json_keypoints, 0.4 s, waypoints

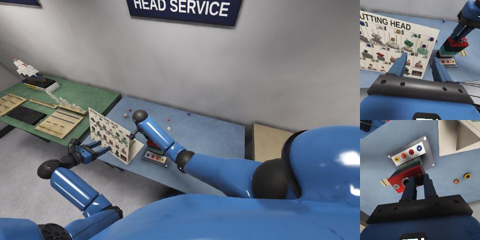R 517 89 998, 0 0 -100, 71 71 0, 22. L 491 341 1060, 60 -55 -57, -67 -74 0, 64. Base. Camera 103 -18 1704, 58 -14 -80, -24 -97 0
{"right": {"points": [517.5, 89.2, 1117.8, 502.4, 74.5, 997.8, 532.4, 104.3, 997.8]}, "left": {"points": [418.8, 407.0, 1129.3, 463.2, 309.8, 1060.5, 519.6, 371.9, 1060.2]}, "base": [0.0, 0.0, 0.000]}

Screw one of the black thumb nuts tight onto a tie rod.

{"right": {"points": [516.6, 90.3, 1117.4, 506.6, 91.8, 997.4, 526.7, 89.2, 997.4]}, "left": {"points": [418.3, 407.2, 1129.5, 462.8, 310.0, 1060.6, 519.2, 372.2, 1060.4]}, "base": [0.1, 0.1, 0.000]}
